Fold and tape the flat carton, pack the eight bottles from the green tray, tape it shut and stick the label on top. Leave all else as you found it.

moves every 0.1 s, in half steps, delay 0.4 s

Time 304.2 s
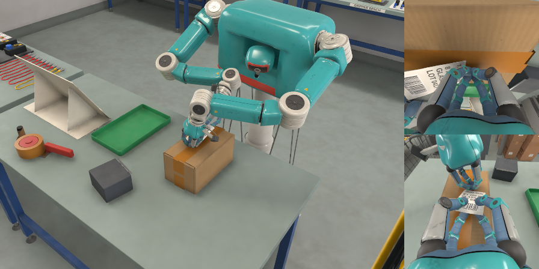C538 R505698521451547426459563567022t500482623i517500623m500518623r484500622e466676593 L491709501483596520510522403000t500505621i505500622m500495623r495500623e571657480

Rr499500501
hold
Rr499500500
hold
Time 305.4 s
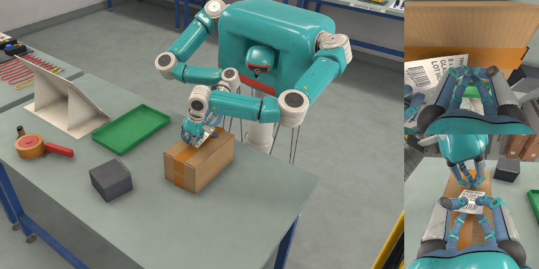C538 R505698520452547426458562566022t500482623i517500623m500518623r482500623e466676593 L491706501485597518510520402000t500507621i506500622m500493622r494500622e570655480

R498518498 L503502505
R502520500 L503506505
R502516500 L503510505
R502510502 L503512505
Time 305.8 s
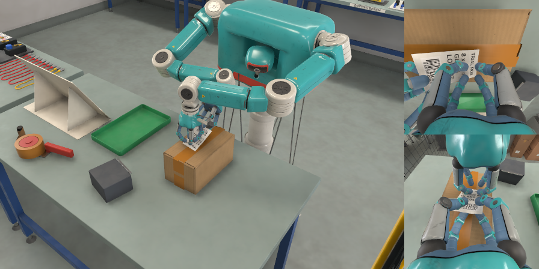C538 R501698516456550425456561566022t500482623i517500623m500518623r482500623e463673594 L491705502499600501512501401021t500517623i517500623m500483623r483500623e562649486

R500504502 L502512502
L500514500
L500514500
Rr501500499 L502512502
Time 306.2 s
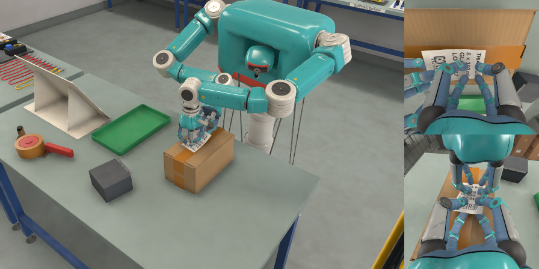C538 R501703515457550425456561566022t500482623i517500623m500518623r482500623e463675595 L491707503500600500512500401022t500518623i518500623m500482623r482500623e562650486

L502514502
Lm500499501
L502512502500500498500
Li502500502
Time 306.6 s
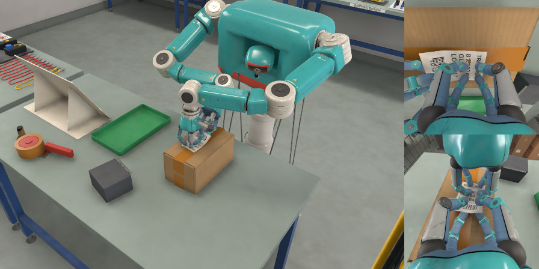C538 R501704515457549425456561566022t500482623i517500623m500518623r482500624e463675595 L491709503499600500512500401022t500518623i517500623m500483623r483500623e562651487

hold
R504498503t500497500i503500500m500502500r499500499 Lm500498502r499500501
R505498505r498500499 Li503500502
R505496507t500498500 Lt500501501
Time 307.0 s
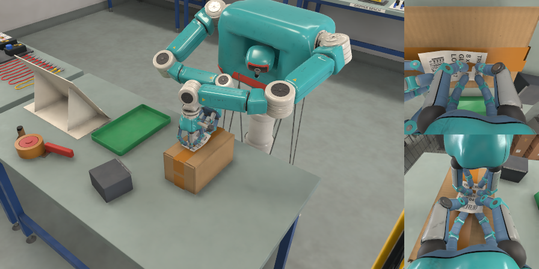C538 R501704515457549425456561566022t500482623i517500623m500518623r482500623e463675595 L491709503500600500512500401021t500518623i517500622m500483622r483500623e561651487

R507496507
R511496510r499500499 Lm500497501r498500500
R510496512r499500500 Li504500502
R507498509r500500501 Li504500502m500496502r498500501
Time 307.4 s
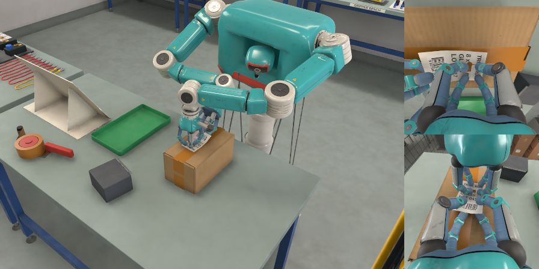C538 R501704516456549425456561566026t500480623i520500623m500519623r481500623e464675595 L491709503500600500511500401021t500518623i517500622m500484623r483500623e561651487

R505500509
R503498506 Lm500496502
Li505500502m500495502
R500498500 L504514501r499500500
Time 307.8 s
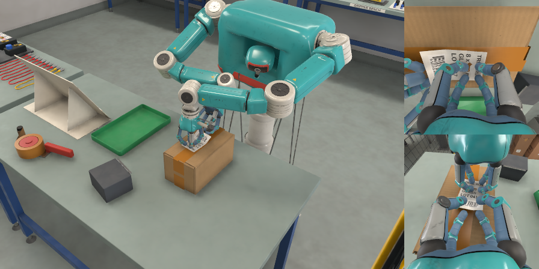C538 R503703517457549425456562565027t500480623i520500623m500520623r480500622e464676595 L491709503500600500511500401021t500518623i517500623m500484623r482500623e561651487

hold
hold
R503480510t500491500i509500500m500509500r491500500 L504498501t500505500i510500502m500490501r495500500
R499464520t500484500i516500500m500517500r484500500e491496505 L504484503500498500500t500506500i511500502m500489501r496500500
R472466526i515500500r485500500e472488524 L502482502500482500500i510500502m500490501e503488496
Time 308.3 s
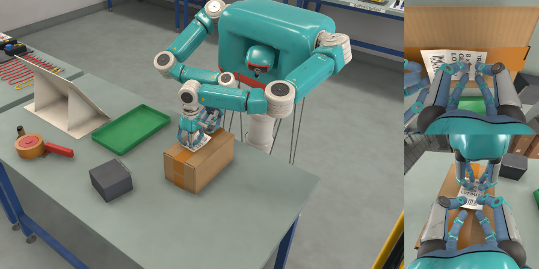C538 R504704519457549425456562566027t500480623i520500623m500520623r480500623e464676596 L491709503500600500511500401021t500518623i517500623m500484623r482500623e561651487

R443474530e453476548 L503486505500466500500t500501500i500500499m500499500e501492496
R425478530t500497500e445468561 L503492505500456500500t500499500i496500498m500504499e502498498
R421480529e446464569 L503494505502454500500
R421480531e449460574 L504494503502458500500
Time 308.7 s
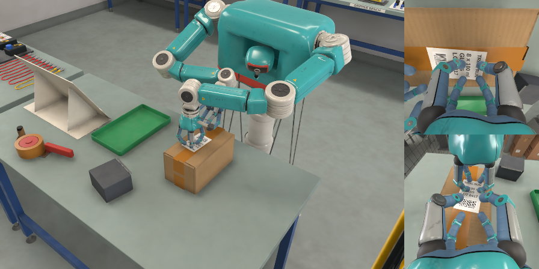C538 R503699521457550425456562566048t500468623i530500623m500530623r470500623e463676596 L491707503500600500514500401034t500522623i525500624m500475624r479500623e562651486

R423480532e455458574 L504498503500468500500i499500500
R421480531e461454577 L502506502500482500500
R421480531e467452578 L500512502
R421478529e473450577 L502516500
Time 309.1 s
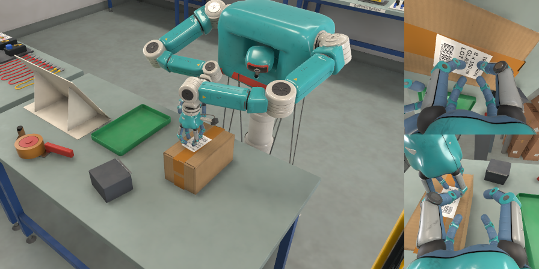C538 R487695528457550425456561566059t500464623i537500623m500537623r464500623e452669608 L492706503500600500545501411032t500522623i523500623m500477623r478500623e562650486

R427480528e479452574 L502514502
R457486518e492472543 L502508502
R485496506 L502504502
R498498500 L502490500
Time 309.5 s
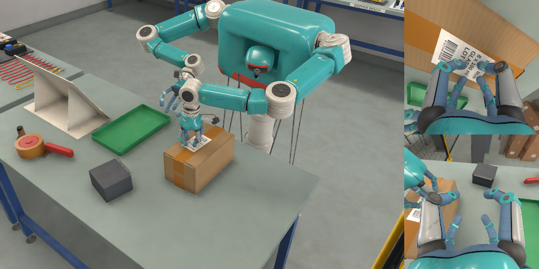C538 R469691534457550425456562566060t500464623i537500623m500537623r463500623e443659625 L492708503500600501555501416031t500522623i522500623m500478623r478500623e562651486

L503478505
L515478520
L528490534
L521504523
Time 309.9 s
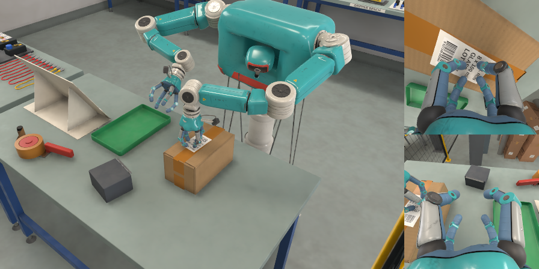C538 R461689538457550425456562566060t500464623i537500623m500537623r463500623e441652635 L492709504500600500555500416030t500522623i522500623m500478623r478500623e562652486

L507512509
L500516502
L500516502
L502508502
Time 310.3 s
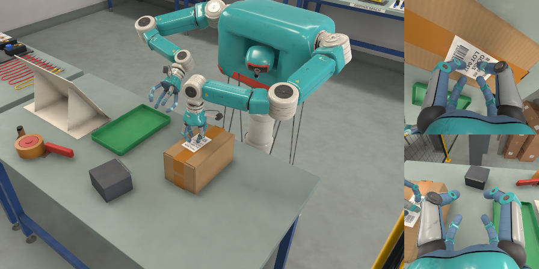C538 R461689538457550425456562566060t500464623i537500623m500537623r463500623e441652635 L495706508500600500554501416031t500522623i522500623m500478623r478500623e564651485

L502504502
L502490502
L503478505500500500500
L516478518
